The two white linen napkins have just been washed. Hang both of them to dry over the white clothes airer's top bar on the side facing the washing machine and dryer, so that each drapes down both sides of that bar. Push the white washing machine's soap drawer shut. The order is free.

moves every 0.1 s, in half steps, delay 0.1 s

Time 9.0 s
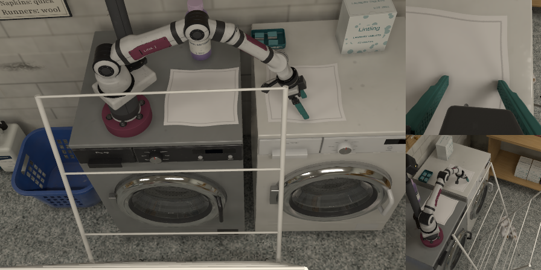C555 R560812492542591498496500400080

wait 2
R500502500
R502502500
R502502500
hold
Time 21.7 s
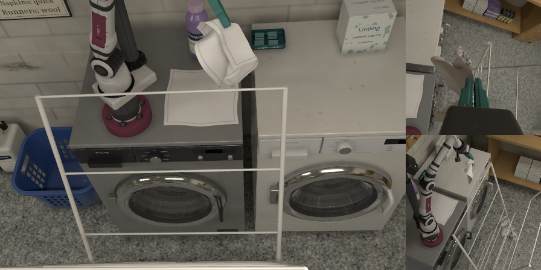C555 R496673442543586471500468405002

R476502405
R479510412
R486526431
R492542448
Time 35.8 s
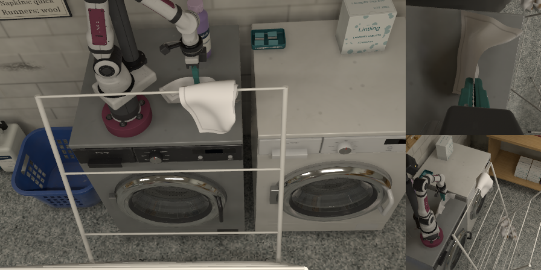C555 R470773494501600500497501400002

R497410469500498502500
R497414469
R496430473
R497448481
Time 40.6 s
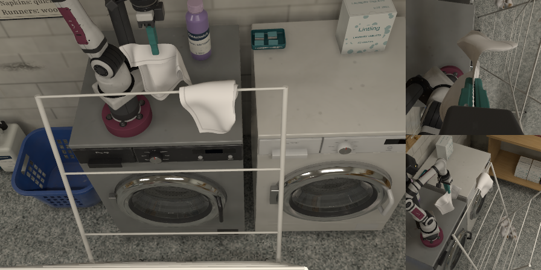C555 R446708466501600490498490401002

R445420447491500503500
R444426441
R446434431493500503500
R445450421493502503500
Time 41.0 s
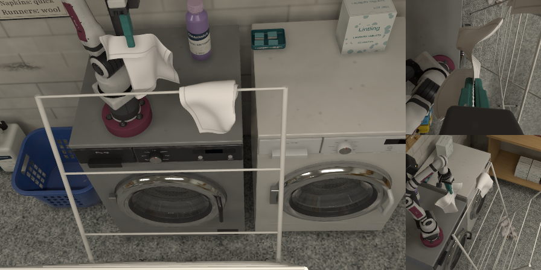C555 R436693456501599487499487401002

R444464413493502505500
R448480405
R452496402
R463514407
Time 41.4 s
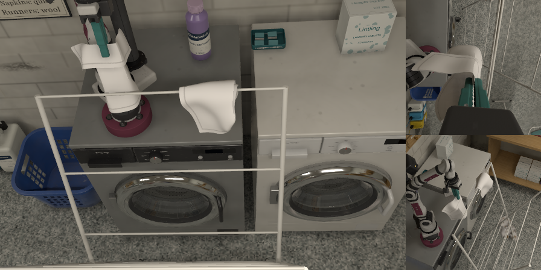C555 R424685435500599485498485401002

R474530417
R486542433
R494550448
R498554459
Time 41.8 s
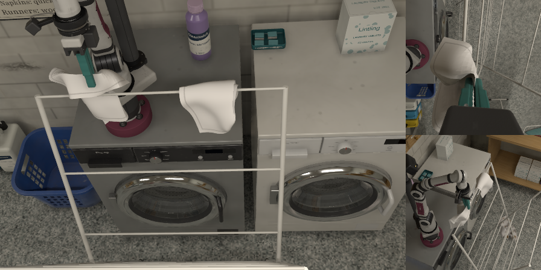C555 R419692419499599484498484401002

R499552467
R500542476
R501530482
R500516490
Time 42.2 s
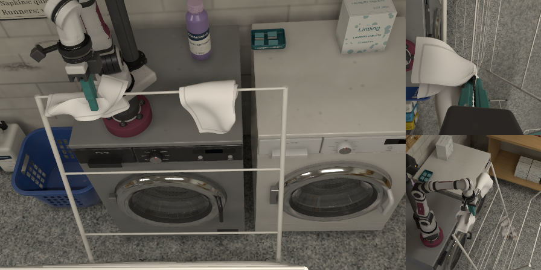C555 R419703412499599483498483401002

hold
hold
hold
hold
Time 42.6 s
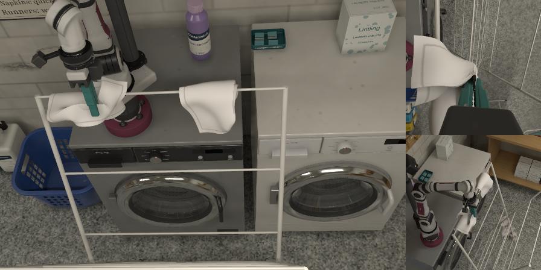C555 R419704411499599483498483401002

hold
hold
hold
hold
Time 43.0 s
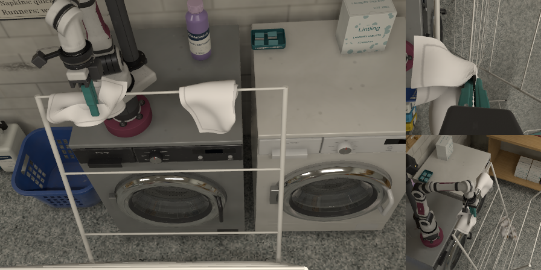C555 R419704411499599483498483401002

hold
hold
hold
hold
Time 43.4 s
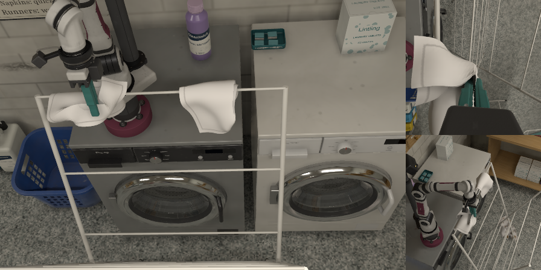C555 R419704411499599483498483401002

hold
hold
hold
hold
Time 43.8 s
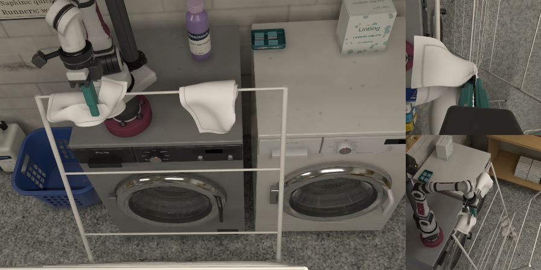C555 R419704411499599483498483401002

hold
hold
hold
hold
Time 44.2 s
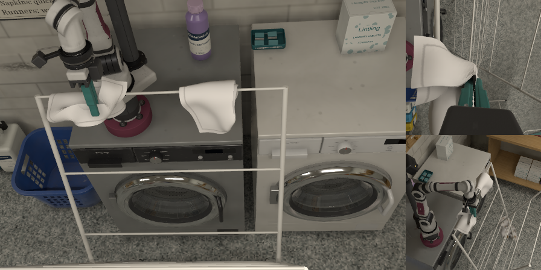C555 R419704411499599483498483401002

hold
hold
R501514492502498498500
R502526486504498499500
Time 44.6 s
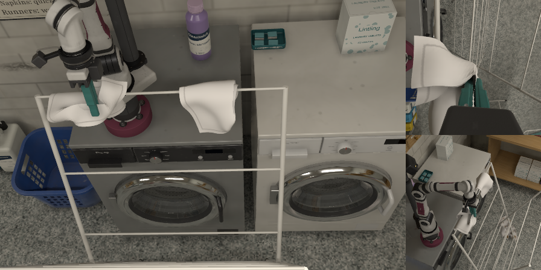C555 R419704411499599483498483401002

R500530490
R501530496502500500500
R500520500
hold
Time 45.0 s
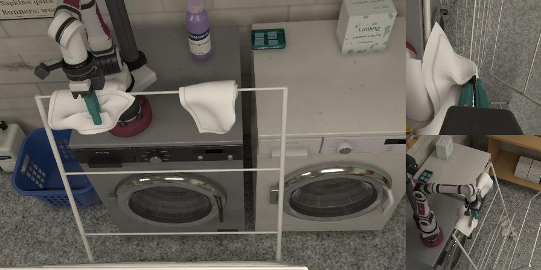C555 R419710409500599486499486401002

hold
hold
R500500500500500500537
hold
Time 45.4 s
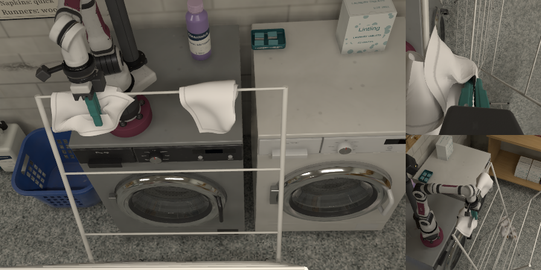C555 R419711409500599486499486401002

hold
hold
hold
hold
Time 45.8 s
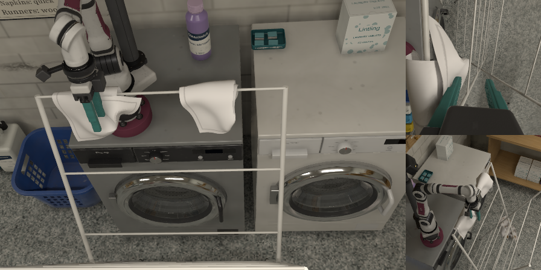C555 R419711409500599486499486401039

R500496500
R500480500498500500500
R500462502494500499504
R499440504492500499500
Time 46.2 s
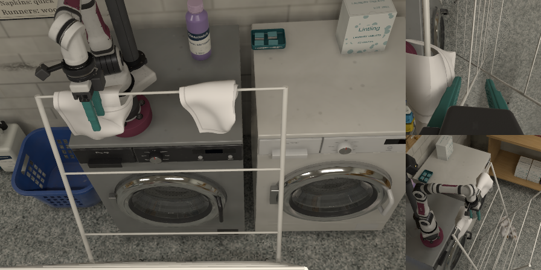C555 R419709410500599485499485401039

R499424506492500501510
R502418514490500500500
R508422529490500500512
R515444559
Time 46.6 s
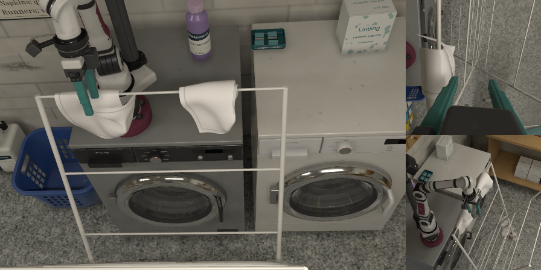C555 R419691412500597477499477403056

R522468582498500500513
R526482595
R526490597502500500506
R522494582
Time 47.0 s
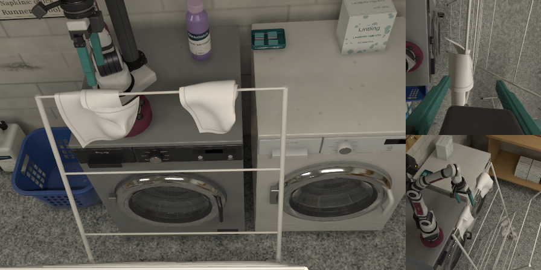C555 R423685427500597475499475403074

R515496559
R509500532
hold
hold
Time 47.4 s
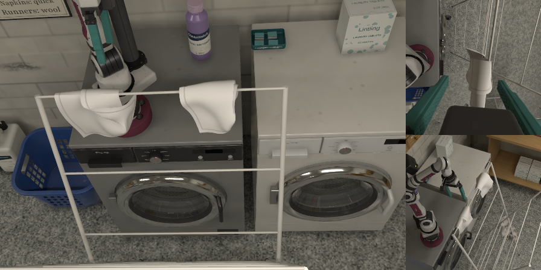C555 R427684441500597475499475403080

hold
R500500502
hold
hold
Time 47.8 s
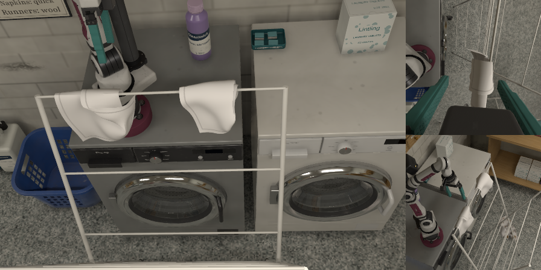C555 R427684441500597476499476403080

hold
hold
hold
hold
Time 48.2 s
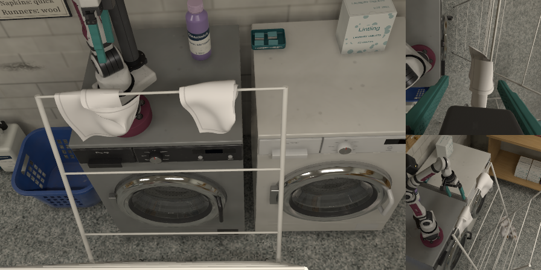C555 R427684441500597476499476403080

hold
hold
hold
hold
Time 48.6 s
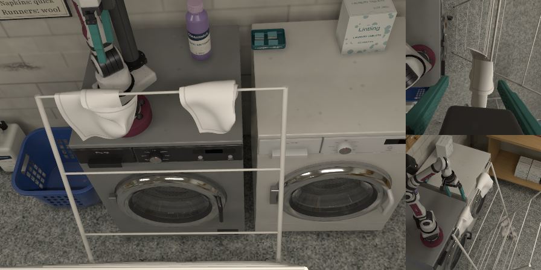C555 R427684441500597476499476403080

hold
hold
hold
hold
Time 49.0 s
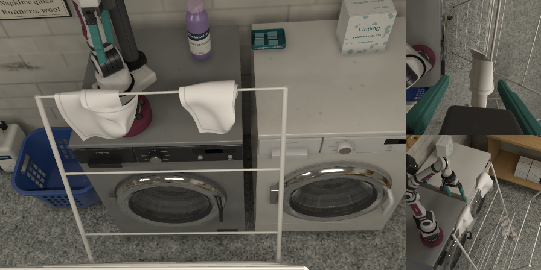C555 R427684441500597476499476403080

hold
hold
hold
hold
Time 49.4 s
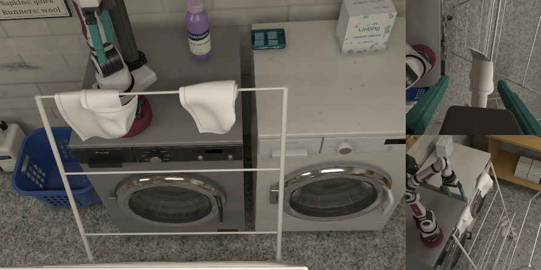C555 R427684441500597476499476403080

done
